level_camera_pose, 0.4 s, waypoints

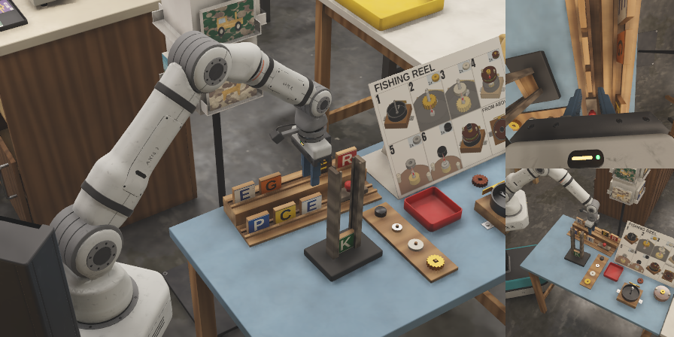R 95 1278 1560, 0 100 0, -44 0 90, 30. Base. Camera 2177, -2 63 78, 100 3 0
R524819640500600500456500590030 B500500500

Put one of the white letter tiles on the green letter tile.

R524825640500600500456500590030
